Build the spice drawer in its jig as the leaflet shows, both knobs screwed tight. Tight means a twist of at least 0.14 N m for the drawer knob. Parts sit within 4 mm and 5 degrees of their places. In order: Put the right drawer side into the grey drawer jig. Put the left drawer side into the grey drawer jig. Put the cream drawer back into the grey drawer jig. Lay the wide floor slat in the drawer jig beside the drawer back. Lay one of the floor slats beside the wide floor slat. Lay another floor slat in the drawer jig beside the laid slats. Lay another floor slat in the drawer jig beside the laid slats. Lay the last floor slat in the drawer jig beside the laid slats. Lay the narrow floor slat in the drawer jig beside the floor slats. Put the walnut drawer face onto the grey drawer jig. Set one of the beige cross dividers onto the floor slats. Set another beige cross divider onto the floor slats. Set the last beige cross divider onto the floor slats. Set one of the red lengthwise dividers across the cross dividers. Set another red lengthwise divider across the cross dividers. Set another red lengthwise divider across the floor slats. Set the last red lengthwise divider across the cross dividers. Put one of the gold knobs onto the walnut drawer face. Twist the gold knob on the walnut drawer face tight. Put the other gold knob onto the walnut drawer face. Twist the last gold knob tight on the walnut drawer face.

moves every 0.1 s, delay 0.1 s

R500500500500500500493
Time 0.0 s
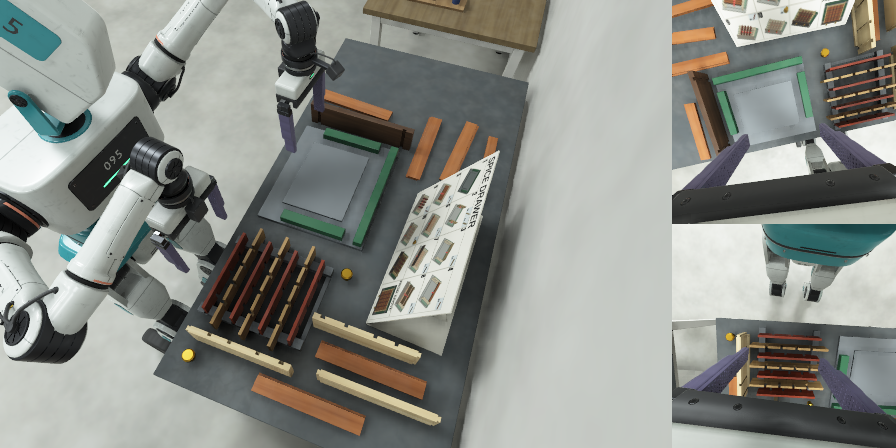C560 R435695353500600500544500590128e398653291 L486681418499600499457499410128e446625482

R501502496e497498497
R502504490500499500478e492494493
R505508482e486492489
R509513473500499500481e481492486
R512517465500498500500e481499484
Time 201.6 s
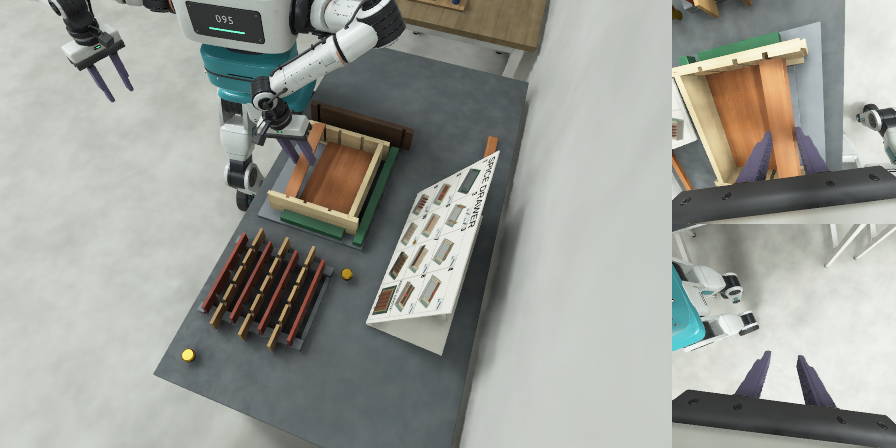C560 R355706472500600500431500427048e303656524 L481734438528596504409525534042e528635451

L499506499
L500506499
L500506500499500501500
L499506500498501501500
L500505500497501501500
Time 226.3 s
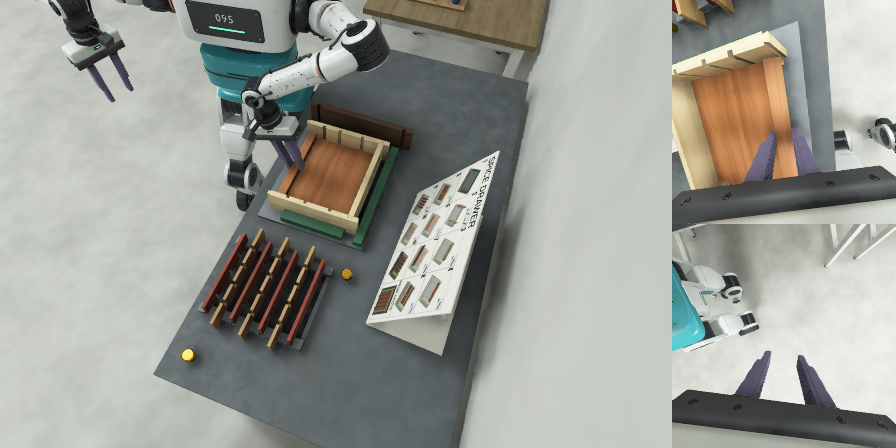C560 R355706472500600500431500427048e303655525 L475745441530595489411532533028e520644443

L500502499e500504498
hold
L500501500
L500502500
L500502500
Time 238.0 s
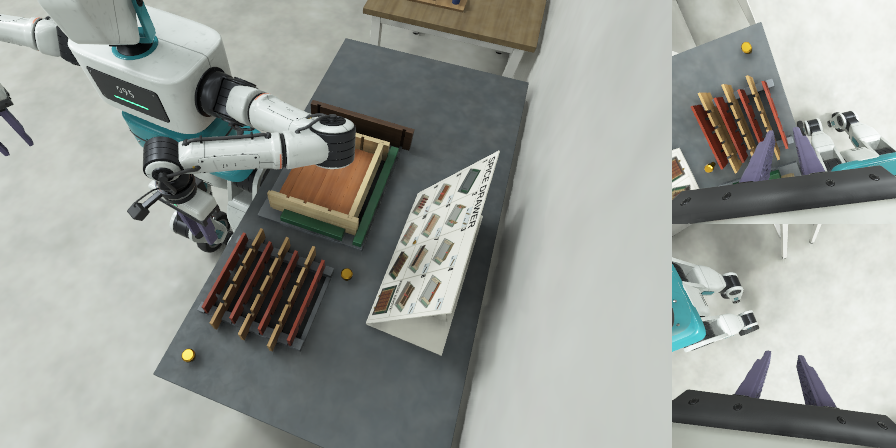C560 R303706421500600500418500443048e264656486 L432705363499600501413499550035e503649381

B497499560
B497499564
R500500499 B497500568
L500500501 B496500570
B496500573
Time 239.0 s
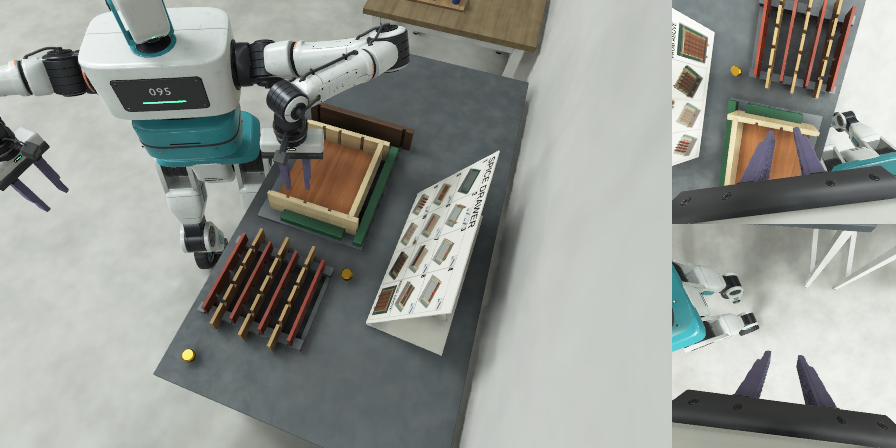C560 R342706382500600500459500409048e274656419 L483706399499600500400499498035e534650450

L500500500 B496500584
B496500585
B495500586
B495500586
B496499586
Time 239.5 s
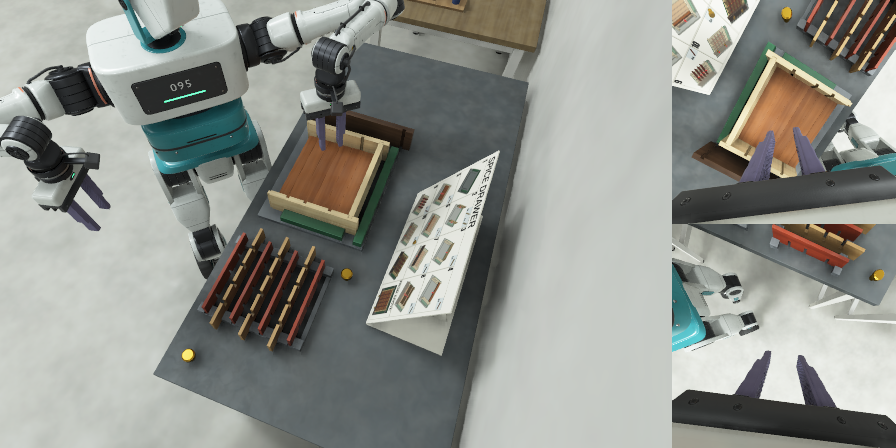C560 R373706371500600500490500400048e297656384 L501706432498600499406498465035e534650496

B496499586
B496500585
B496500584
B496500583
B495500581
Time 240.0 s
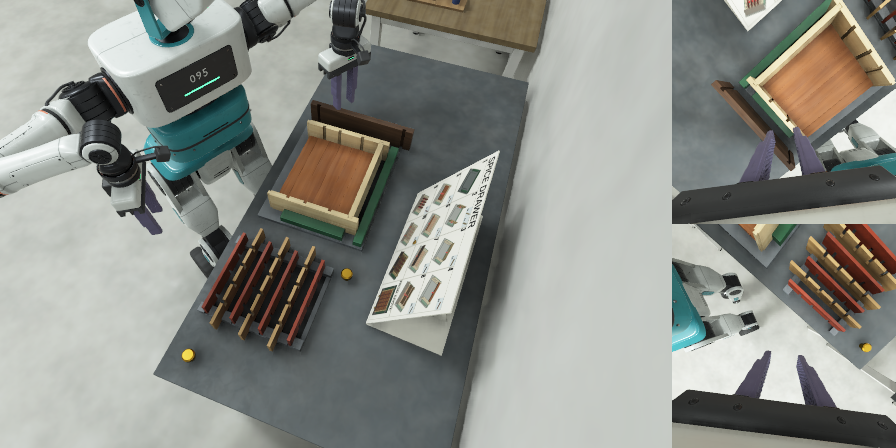C560 R407706370500600500523500403048e331656358 L508706469499600499422498437035e519650540

B495500579
B496499577
B497499575
B497500572
B496500569
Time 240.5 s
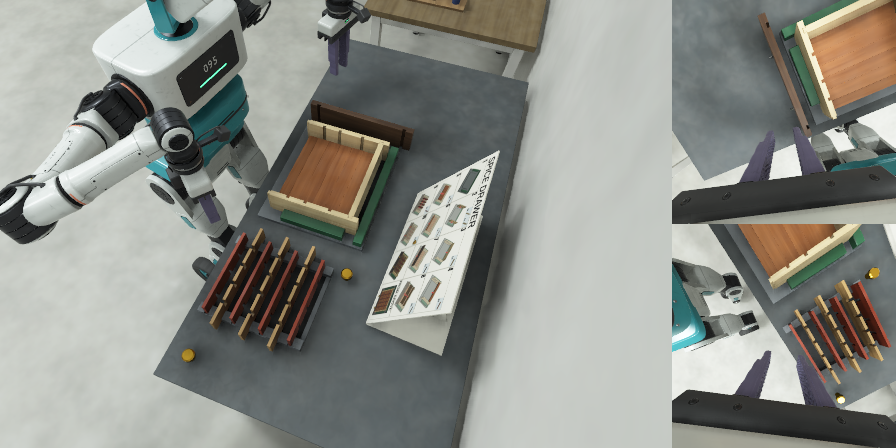C560 R436706378500600500550500413048e367656345 L504705503499600499444498417035e493650574

B496500566
B497500562
B497500558
B497500555
R499500500 B497500551
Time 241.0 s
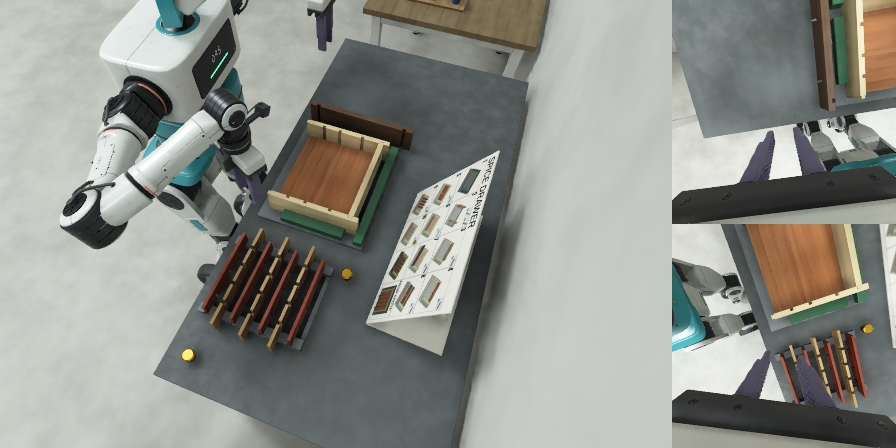C560 R457706392500600500569500428048e399656342 L494706528499600498465498406035e465650595

B498500546
B498499542
L501500499 B498499538
B498500533
L500500500500501500500 B499500528
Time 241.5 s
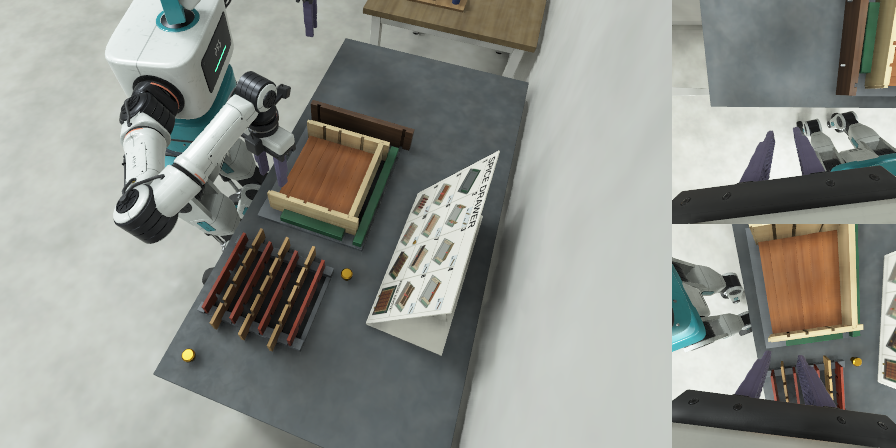C560 R469706403500600500580500440048e421656345 L483705544500600498481498402035e443650606

R500500500 L500500500 B499500523
B499500518
R499500499 L500500499 B499500512
B500500507
hold
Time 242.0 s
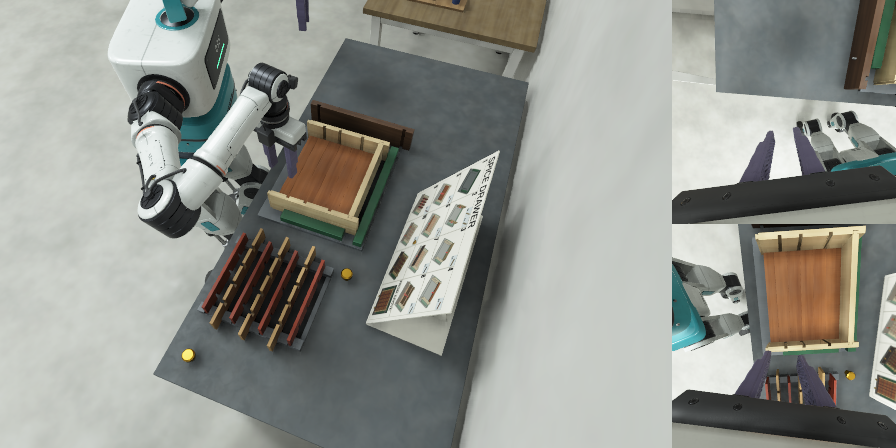C560 R473706408500600500584500446048e431656348 L478705550500600498487498401035e432650609

hold
hold
hold
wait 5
R504501505500503500500
R508502511500506500503
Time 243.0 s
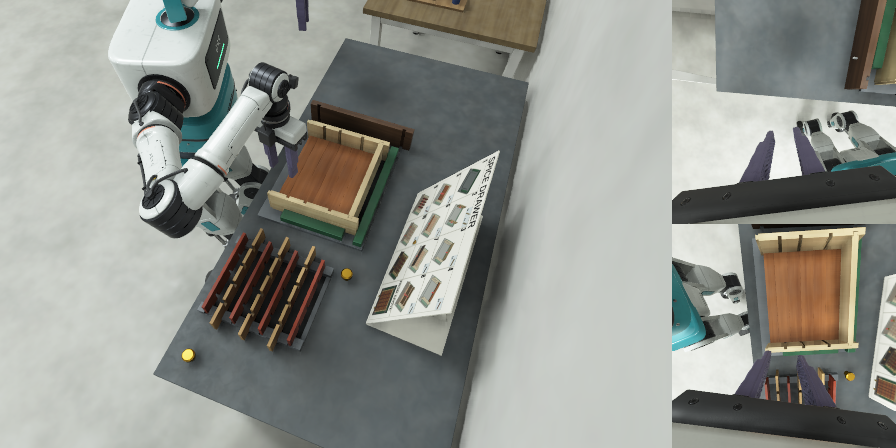C560 R473706409500600500584500446048e431656348 L478706550500600498487498401035e431650609

R514503519500510500500
R518503526500513500497
R521504530500515500500
R523505532500517500493
R523505532500518500500
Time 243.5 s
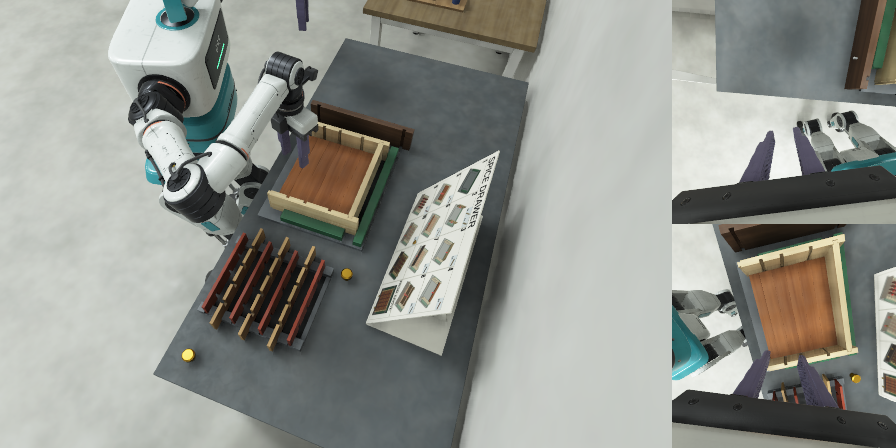C560 R483708421499600500569500428044e447651358 L478706550500600499487499401035e431650609

R522504532500518499500e526489525
R522502531500517499500
R522501530501517499500
R522503529501517499503
R522504529500517499496
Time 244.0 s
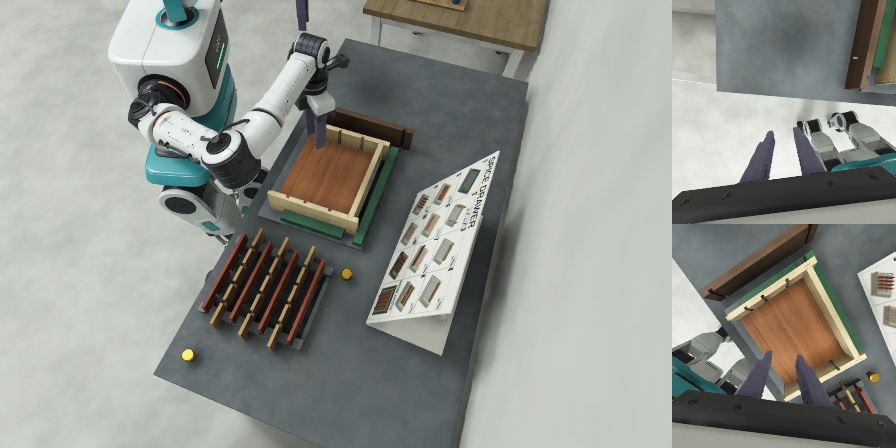C560 R494709438499600500542500409044e461647373 L478706550500600499487499401035e431649609

R521504530500517499500
R521504530501517499495
R521505530501518499506
R522506530500518500500e514496533
R522505532500517500500
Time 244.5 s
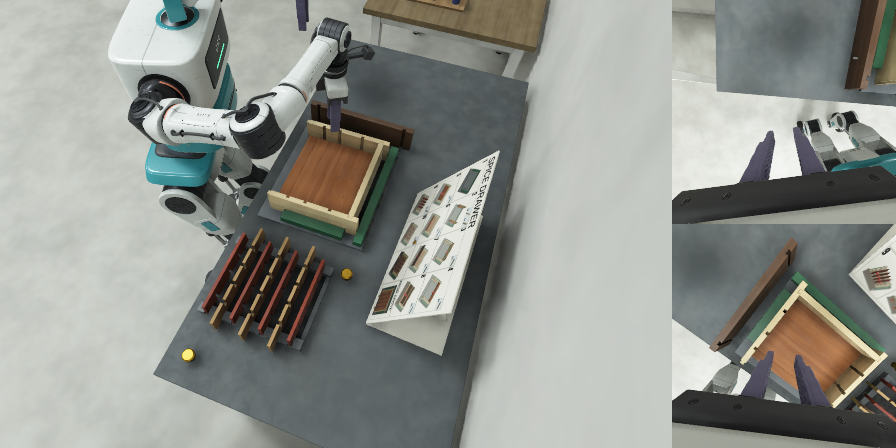C560 R506712454499600500509500400039e470645391 L478706550500600499487499401035e431650609

R522503532500517499497
R522504531500517499500
R523505531501517499496
R522508530501516499500
R521512527500514499500
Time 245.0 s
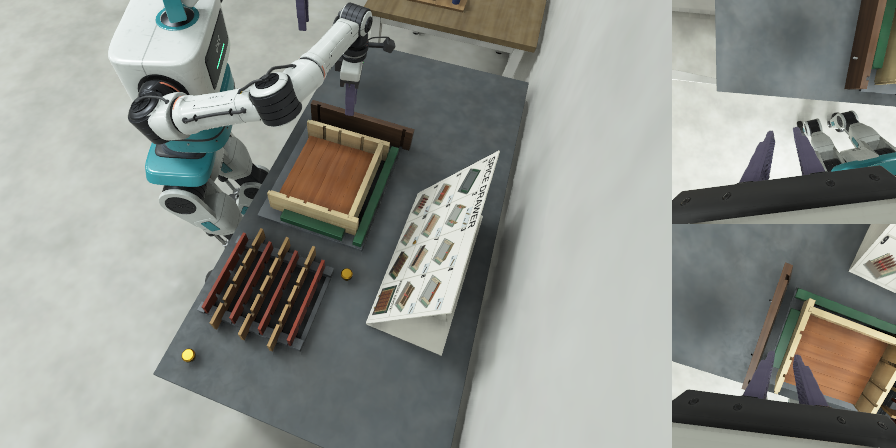C560 R518715471499600500477500403035e476647412 L478706550500600499487499401035e431650609

R516519521500511499500
R510523514500507499500
R505524507500503499500
R503521502
R501516500
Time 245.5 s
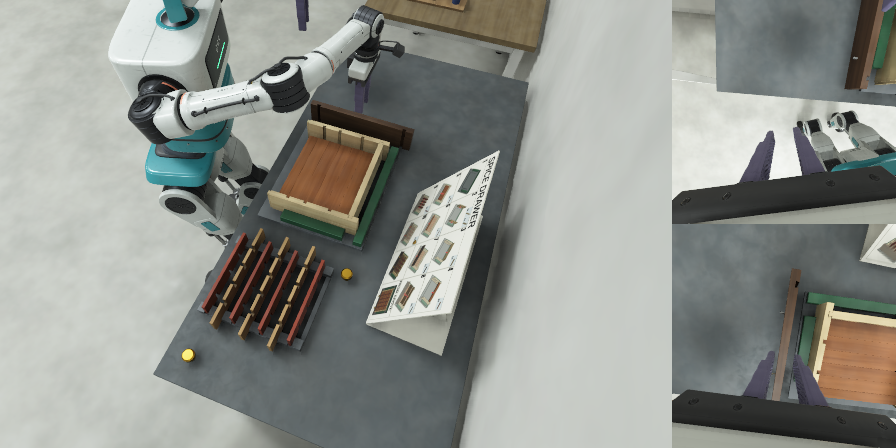C560 R523724479499600499463499407035e478653421 L478706550500600499487499401035e431650609

R500510500501500500500
R499505500
hold
hold
hold
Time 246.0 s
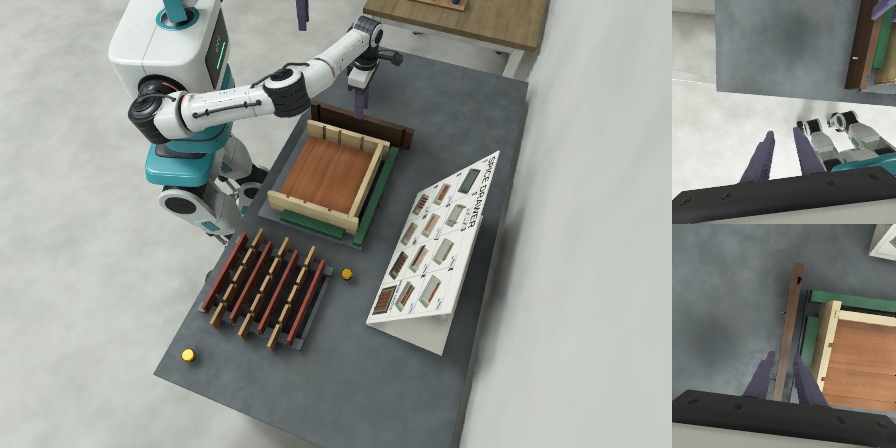C560 R523729479499600500463500407035e479655420 L478706550500600498487498401035e431650609

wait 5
R501505500
R501511500
R501517500
R500519499
R500518499
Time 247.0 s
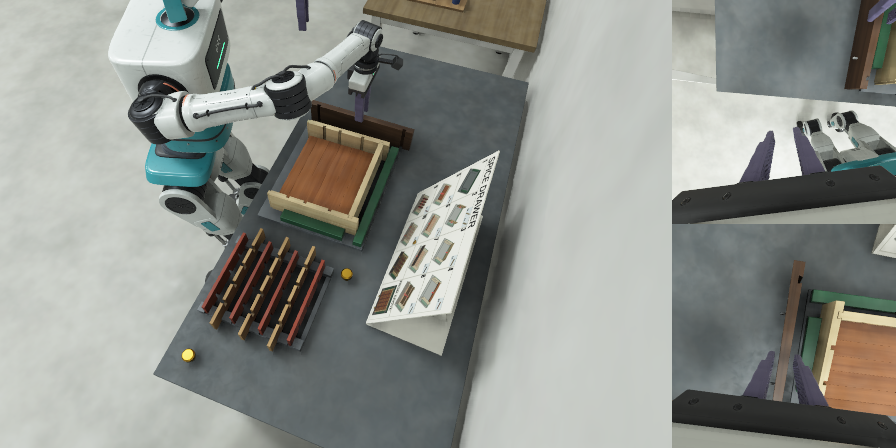C560 R524733479499600500463500407035e479657420 L478706550500600498487498401035e431650609

R501514500
R501510501
R500507501
hold
hold
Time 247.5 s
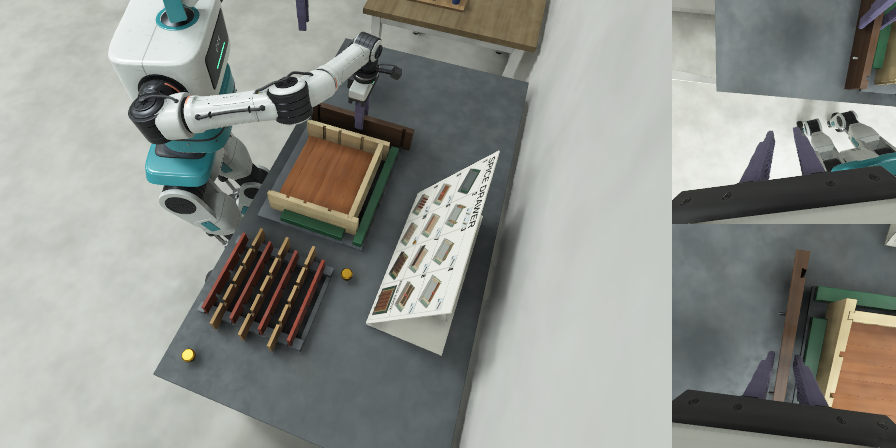C560 R524740479499600500463500407035e480661420 L478706550500600498487498401035e431650609

hold
R500500500500501500465
hold
hold
hold
hold
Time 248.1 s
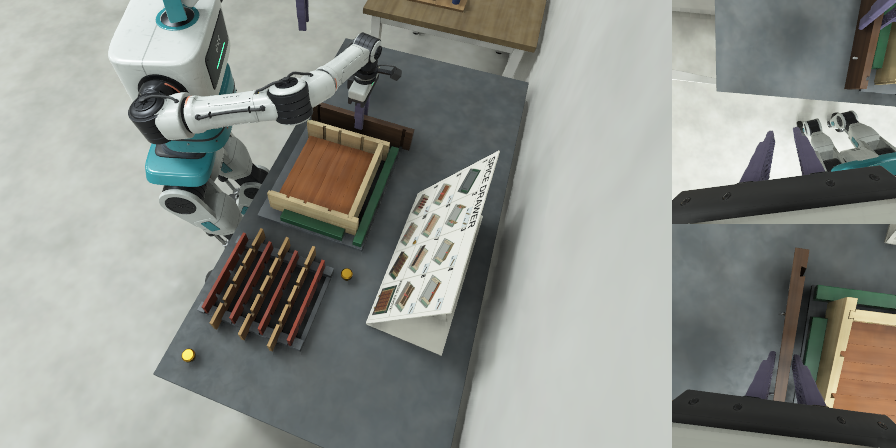C560 R524741479499600500462500408020e480661420 L478706550500600498487498401035e431650609

hold
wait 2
R501492500
R501483500
R500471500
R500461499
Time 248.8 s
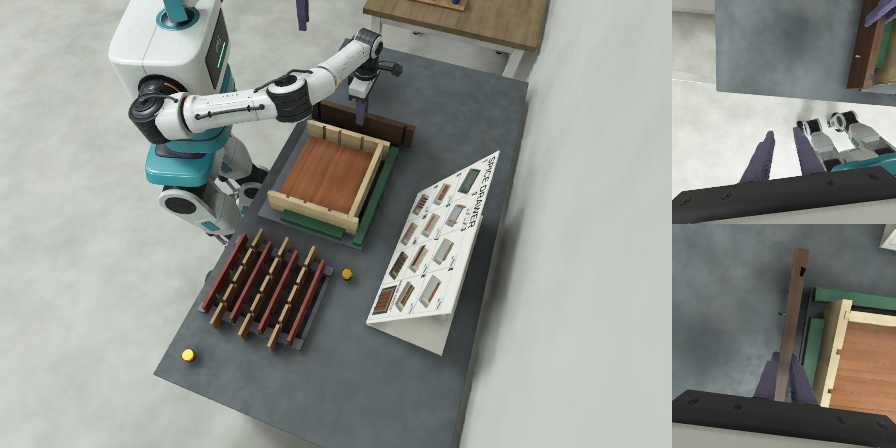C560 R524734479499600500462500408019e479658420 L478706550500600498487498401035e431650609

R500453500
R499451500500499500500
R492460496500493500500
R484472489500487499500
R479485485500484500500
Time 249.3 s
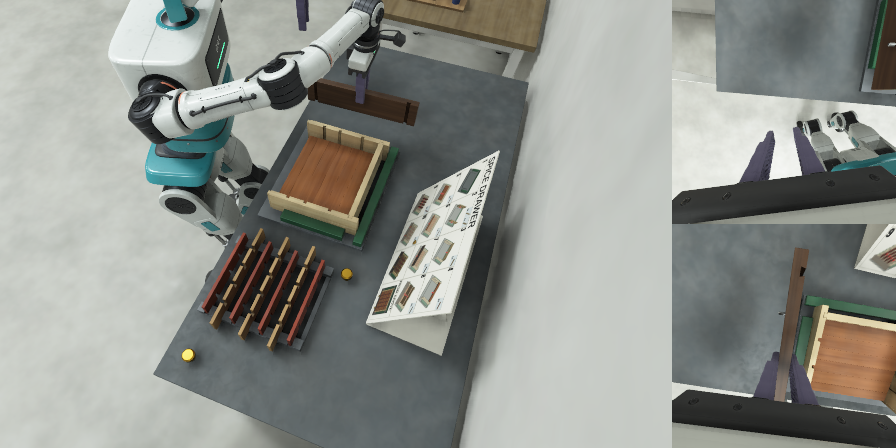C560 R522714478500600500469500405019e477649419 L478706550500600498487498401035e431650609

R478494484500483501500
R478500484499482501500
R478500485499482500500
R478499486500483500500
R479498486500483501500
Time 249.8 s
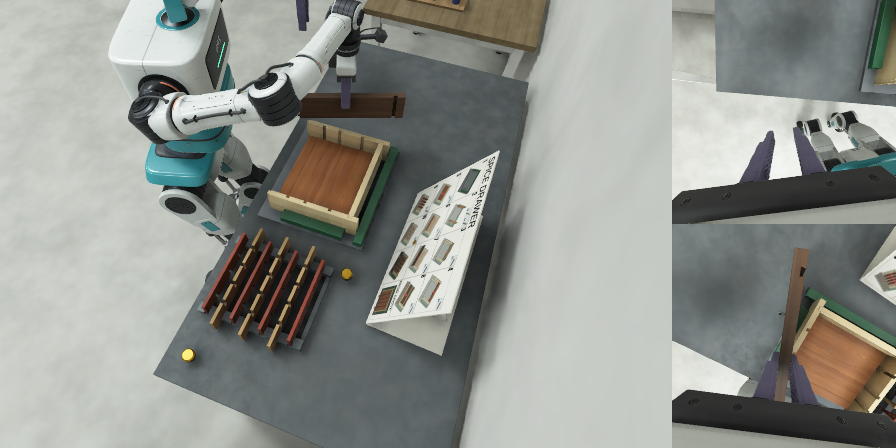C560 R510712470501600500502500400019e475645405 L478706550500600498487498401035e431650609

R479499486500482501500e494497481
R480500486500482501500
R479500486500483501500
R479499487500483500500
R480499487500482500500
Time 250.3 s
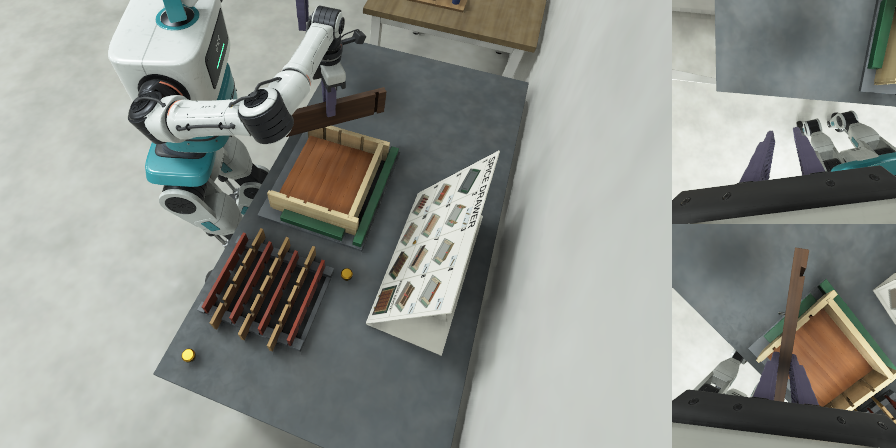C560 R499712462500600500535500406019e471645393 L478706550500600498487498401035e431650609

R480500486499482501500
R480501486499483501500
R480501486500483500500
R480500486500482500500
R480500485500482501500
